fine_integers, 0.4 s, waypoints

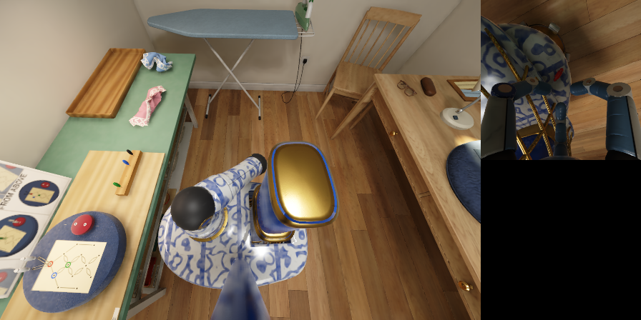R 42 -221 347, 0 -1 -100, -83 -55 1, 33, tips 0 -25 133, 21 12 132, -21 12 133. Base. Head -92 63. Camera -62 88 1496, -1 -45 -89, -100 3 0
4218,-22052,34686,27624,-14824,4,3262,0,-2455,13257,2089,1191,13240,-2103,1225,13252,0,0,0,-16005,10990

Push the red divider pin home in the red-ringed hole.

4280,-22041,31957,27627,-14822,12,3276,0,-2437,13251,2080,1199,13275,-2094,1209,13262,14,4,0,-16002,10991
